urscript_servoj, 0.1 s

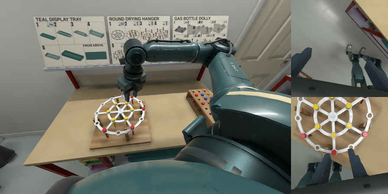R joints 102 58 -90 125 91 -88 57, 403 -202 1116, 21 4 -98, 18 -98 0, 35. L joints -24 116 28 103 114 -87 24, 406 398 1162, 0 0 -100, 0 -100 0, 110. Torso joints 478. Base. Head -37 42. Camera 96 -51 1413, 59 -45 -67, -61 -79 0
servoj([1.7811, 1.0076, -1.5717, 2.1870, 1.5809, -1.5304, 1.0026]) # right
rq_move(173) # right
servoj([-0.4123, 2.0257, 0.4913, 1.7991, 1.9838, -1.5133, 0.4193]) # left
rq_move(0) # left
set_torso([0.478])
set_base([0.000, 0.000, 0.0000])
set_head([-0.6529, 0.7279])

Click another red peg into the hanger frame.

servoj([1.7823, 1.1967, -1.5555, 2.2601, 1.5907, -1.5652, 0.9448]) # right
set_base([0.000, 0.000, -0.0001])
set_head([-0.6519, 0.7281])
